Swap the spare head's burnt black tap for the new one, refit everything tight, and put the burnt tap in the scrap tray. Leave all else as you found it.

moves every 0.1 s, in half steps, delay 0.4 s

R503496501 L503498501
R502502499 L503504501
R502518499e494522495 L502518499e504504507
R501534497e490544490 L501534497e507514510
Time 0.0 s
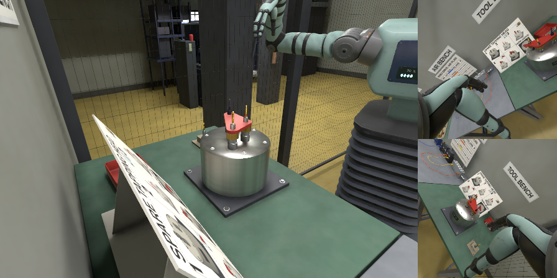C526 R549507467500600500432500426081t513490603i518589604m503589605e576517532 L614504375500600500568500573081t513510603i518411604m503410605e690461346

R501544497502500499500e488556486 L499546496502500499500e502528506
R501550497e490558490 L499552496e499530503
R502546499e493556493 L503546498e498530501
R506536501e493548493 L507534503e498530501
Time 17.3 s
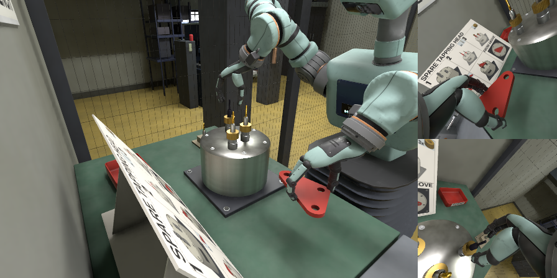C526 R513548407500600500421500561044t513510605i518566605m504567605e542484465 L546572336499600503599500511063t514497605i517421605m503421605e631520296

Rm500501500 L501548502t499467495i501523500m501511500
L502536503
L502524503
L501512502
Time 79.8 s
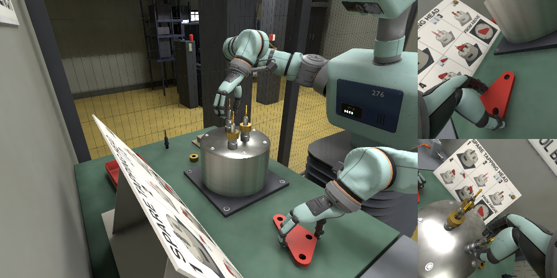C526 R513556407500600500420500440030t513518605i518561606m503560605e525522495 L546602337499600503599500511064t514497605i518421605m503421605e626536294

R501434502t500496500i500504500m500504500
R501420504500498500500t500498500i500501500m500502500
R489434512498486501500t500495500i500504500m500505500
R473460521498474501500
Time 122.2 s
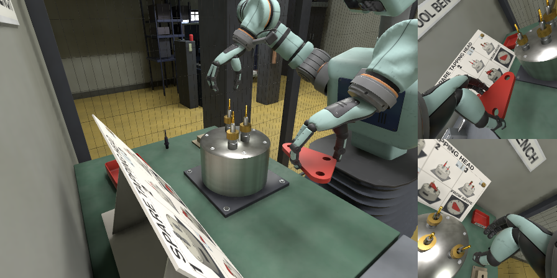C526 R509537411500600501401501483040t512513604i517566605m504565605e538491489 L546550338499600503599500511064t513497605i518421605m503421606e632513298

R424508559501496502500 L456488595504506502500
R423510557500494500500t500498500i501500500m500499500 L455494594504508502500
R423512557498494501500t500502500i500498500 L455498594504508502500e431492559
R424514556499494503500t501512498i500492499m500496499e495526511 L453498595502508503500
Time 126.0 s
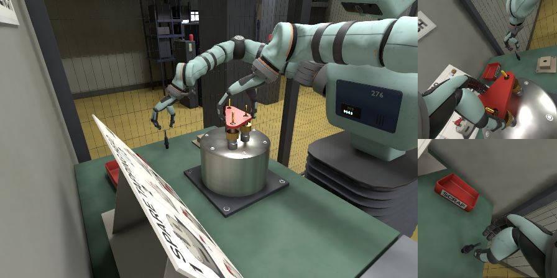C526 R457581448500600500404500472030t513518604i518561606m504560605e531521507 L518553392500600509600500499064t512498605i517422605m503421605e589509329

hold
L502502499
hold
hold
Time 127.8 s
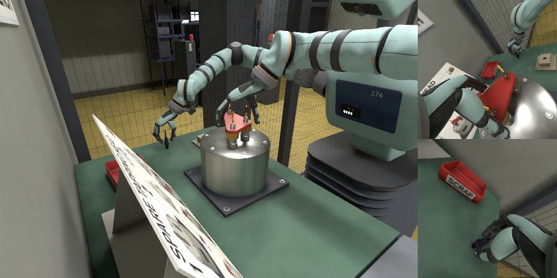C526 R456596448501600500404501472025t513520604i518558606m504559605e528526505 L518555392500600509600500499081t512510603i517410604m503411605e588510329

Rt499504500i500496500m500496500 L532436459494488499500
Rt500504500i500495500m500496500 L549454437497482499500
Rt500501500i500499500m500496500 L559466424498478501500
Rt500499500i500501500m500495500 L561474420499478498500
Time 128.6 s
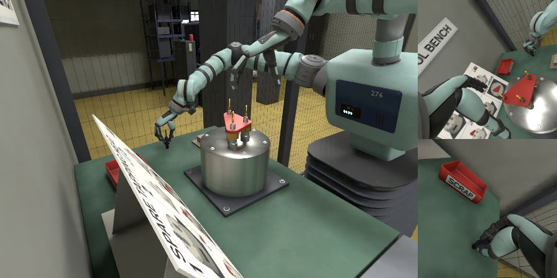C526 R456596448501600500404501472009t512527605i518548606m504549605e528526505 L527529379499600500599501512081t513511603i517410604m503410605e601494326

Rt500507498i500496499 L557478423499478498500
Rm500499499 L554480430499480498500
Rt500506498i499495498 L542484448499484498500
R503496501m500498499 L528490466499488498500
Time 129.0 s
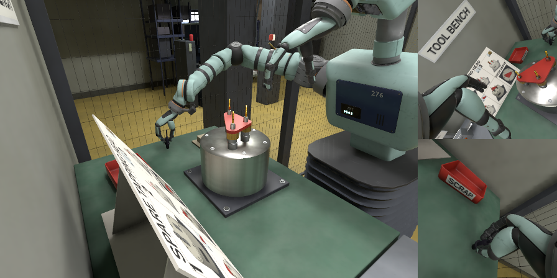C526 R456596448501600500404501472009t513526605i518549605m504545606e528526505 L541524362499600500596501529081t513511603i517410604m503410605e617492316

L515494483
Ri500495499
hold
hold
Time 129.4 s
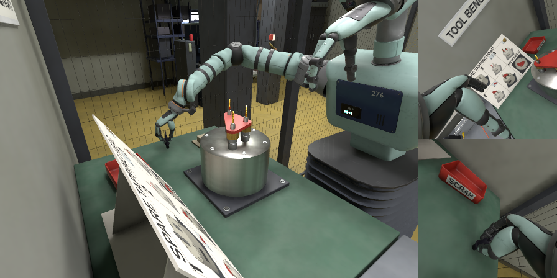C526 R456596448501600500404501472007t512528604i518548605m504547605e528526505 L551521347499600500590501543081t513511603i517410604m503410605e630492310

R503478501
R502456499
R503436498
R500422493499500503500
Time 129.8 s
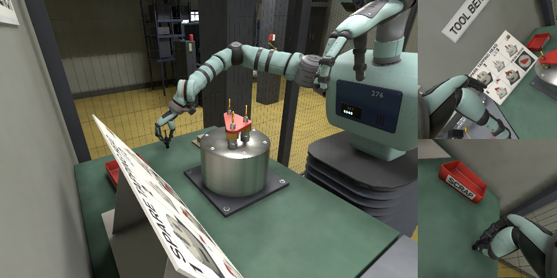C526 R456596448501600500404501472007t512528604i518548606m504547605e528526505 L553520345500600499589500545081t513511603i517410604m503410605e632492310

R487426470498500508500e497480481
R474444448497502514500e482486456
R464468425495504518500t502506499i499495498e473498436
R456488414493504522500t502507498i499494497m500498499
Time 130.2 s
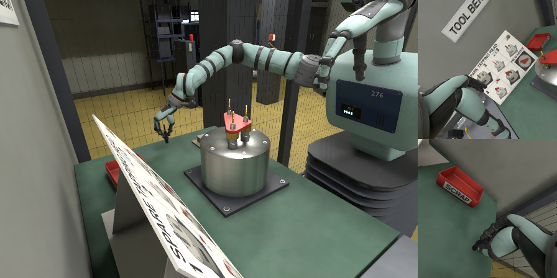C526 R456588448500600500404501472007t512528604i518548606m504547605e530524506 L553520345500600499589500545081t513511603i517410604m503410605e632492310

R455496409494504523500t502508498m500497499
R457498411494504523500t502509497
R457498411492504524500
R457498411494504526500i500494498
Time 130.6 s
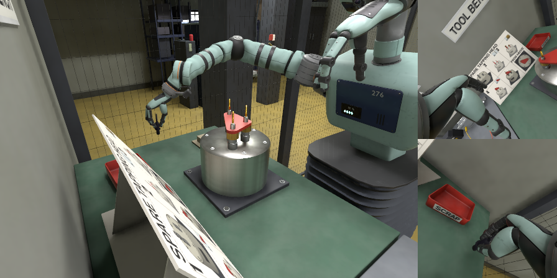C526 R450576437491600498404491473007t512528604i518548606m504547605e527520499 L553520345500600499589500545081t513511603i517410604m503410605e632492310

R459498414495504525500
R463502424496504522500
R476514451497502514500
R493522478498502508500e502522457
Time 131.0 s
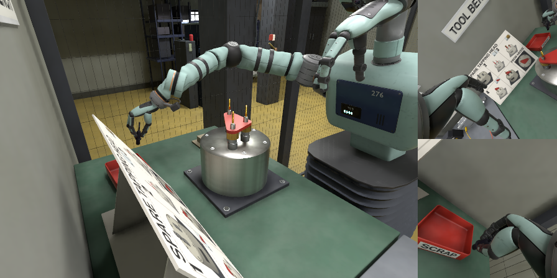C526 R439576417475597494406474477006t513528604i518548605m504546605e521525481 L553520345500600499589500545081t513511603i517410604m503410605e632492310

R499516496e503516479
Rt500505499i499495499m500499500e502510489
hold
R506496501i499495498
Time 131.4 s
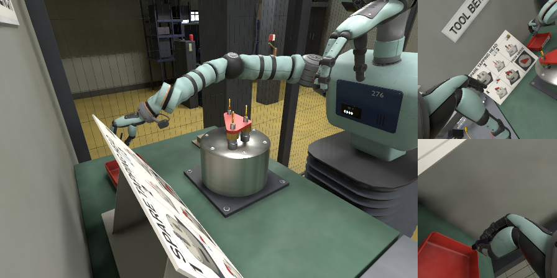C526 R430578401462592492410461480006t513529604i518548605m504546605e520533463 L553520344500600499589500545081t513511603i517410604m503410605e632492310

Rm500498499
hold
hold
hold
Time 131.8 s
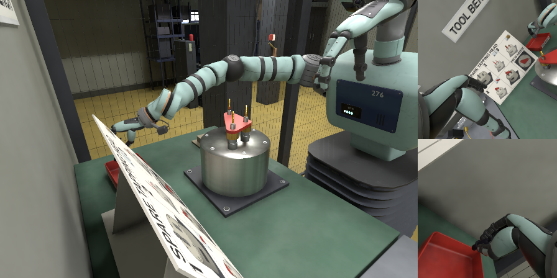C526 R430580401460591492411459481007t512528604i518547606m503547605e520534461 L553520345500600499589500545081t513511603i517410604m503410605e632492310

hold
R505496504
hold
hold
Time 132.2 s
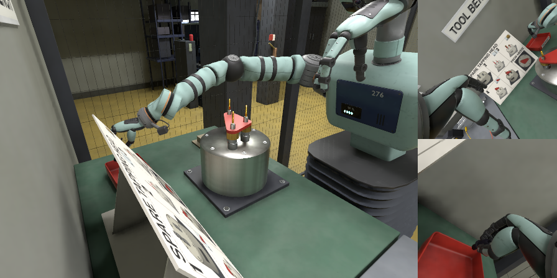C526 R430580401460591492411459481006t512528604i518547605m503546605e520534461 L553520345500600499589500545081t513511603i517410604m503410605e632492310

hold
R505510504
R506524505
R506536505497500499500
R506544505
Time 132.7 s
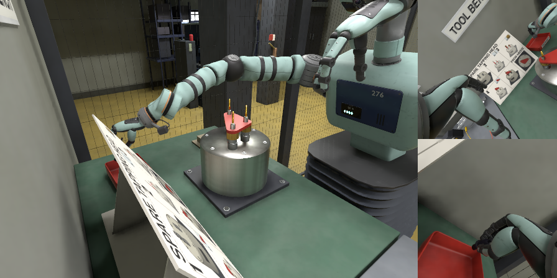C526 R430580401460591492411459481006t512528604i518547605m503546605e520533462 L553520345500600499589500545081t513511603i517410604m503410605e632492310

R505540504
R504530502
R504522502 L503496501
R506516501
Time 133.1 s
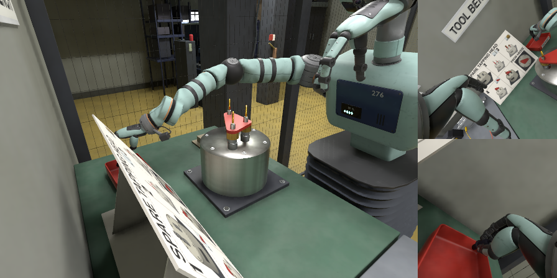C526 R430587402460591491411459481006t512528604i518547605m503546605e520536462 L553520345500600499589500545081t513511603i517410604m503410605e632492310

R504508502
R504500502
hold
hold
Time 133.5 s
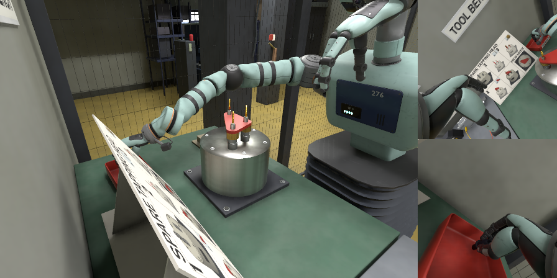C526 R431594402461591491410460481006t512528604i518547605m503546605e520541461 L553520345500600499589500545081t513511603i517410604m503410605e632492310

Rt501505499i500497499
Rt500502500i500499500m500499500
Rt500499500i500501500m500501500
Rt500499500i500501500m500502500
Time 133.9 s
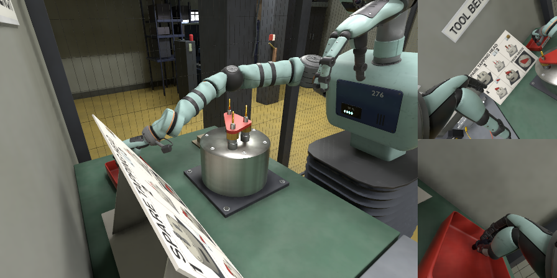C526 R431595402460591491411459481006t512528604i518547605m503546605e520542461 L553520345500600499589500545081t513511603i517410604m503410605e632492310

Rt500498500i500502500m500502500
Rt500497500i500503500m500503500
Rt500495500i500506500m500507500
Rt501491500i500510500m500512500
Ri500509500
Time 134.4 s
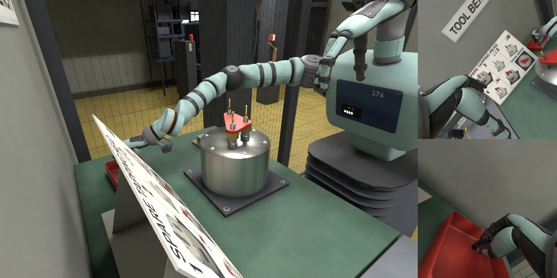C526 R431595402460591491411459481008t512527605i518548605m503547605e520542461 L553520345500600499589500545081t513511603i517410604m503410605e632492310

hold
hold
hold
R504494502
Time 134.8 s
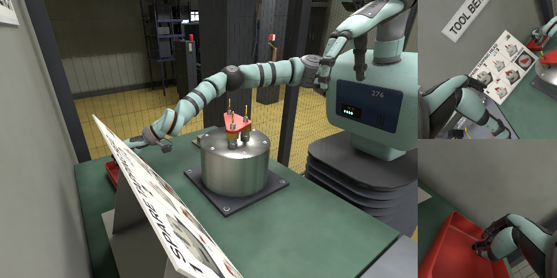C526 R431595402460591491411459481021t512521605i518554605m503554605e520542461 L553520345500600499589500545081t513511603i517410604m503410605e632492310

R504480502
R504462502
R504446502
R504436502t500498500i500503500m500503500e502466499
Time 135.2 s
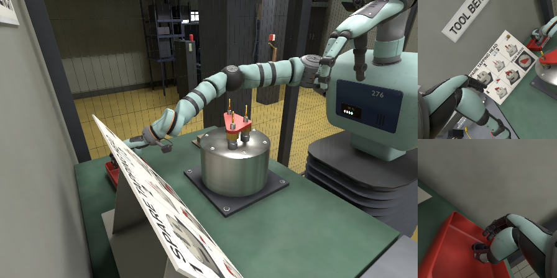C526 R431595402460591491411459481032t513516605i518560605m503561605e520542461 L553520345500600499589500545081t513511603i517410604m503410605e632492310

R503422501t500494500i500507500m500507500
R503410501t500498500i500503500m500502500
R504402502t500494500i500506500m500506500
R507398503t500497500i500502500m500502500
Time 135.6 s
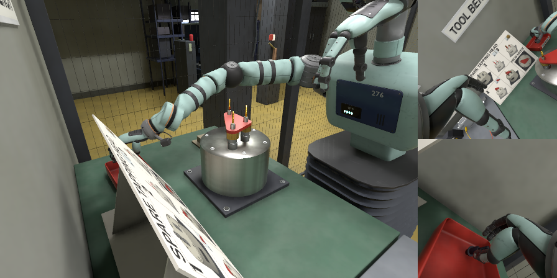C526 R431588402460591491411459481032t513516605i518560605m503561605e520538463 L553520345500600499589500545081t513511603i517410604m503410605e632492310

R512400507502500496500t500492500i500507500m500508500
R520402508502500492500t500498500i500502500m500502500e509456499
R533404514503500486500t500493500i500507500m500506500e514450507
R544410519505500482500t500496500i500504500m500503500
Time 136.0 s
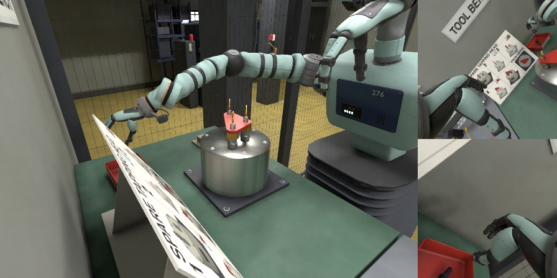C526 R431570402460591491411459481041t513512605i518565605m503565605e520528464 L553520345500600499589500545081t513511603i517410604m503410605e632492310

R550420524505500479500t500491500i500509500m500508500
R552434523504500478500t500488499i500512500m500512500
R541452518504500481500t500487498i500513499m500515500
R528470513503500486500i500509499
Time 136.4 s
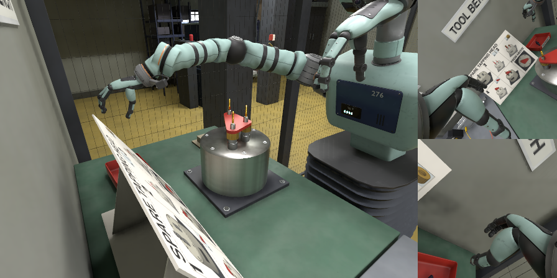C526 R435549404466594492408465481052t512506605i518571605m503571605e523517467 L553520345500600499589500545081t513511603i517410604m503410605e632492310

R514484507
hold
R503496501
hold
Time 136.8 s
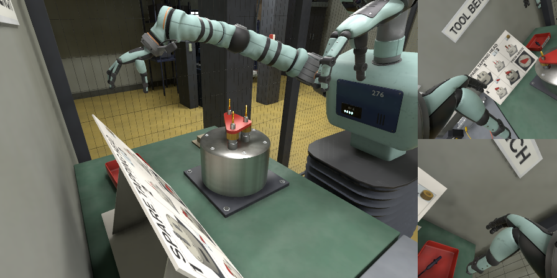C526 R445534408480598495404480479078t512494604i518585605m503584606e525509471 L553520345500600499589500545081t513511603i517410604m503410605e632492310

hold
R504498502
hold
hold
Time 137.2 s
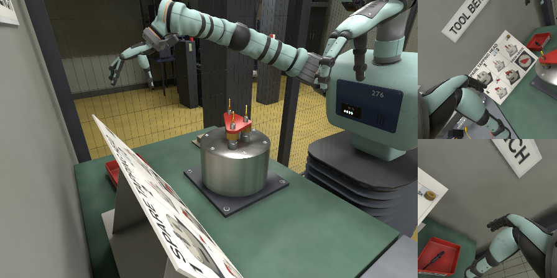C526 R446533409483598496404482479081t512489603i518588605m503589605e526508471 L553520345500600499589500545081t513511603i517410604m503410605e632492310

hold
hold
hold
hold
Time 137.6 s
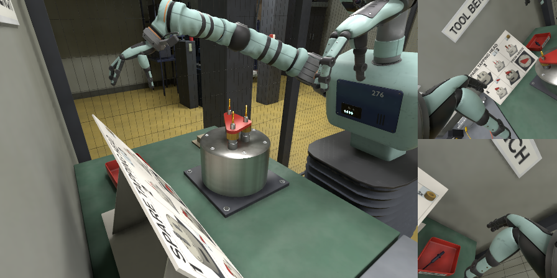C526 R447533409483598496404482479081t512489603i518588605m503589605e526508471 L553520345500600499589500545081t513511603i517410604m503410605e632492310

hold
hold
hold
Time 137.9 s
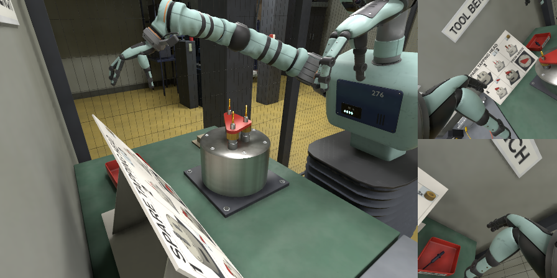C526 R447533409483598496404482479081t512489603i518588605m503589605e526508471 L553520345500600499589500545081t513511603i517410604m503410605e632492310

hold
hold
hold
hold
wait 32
done
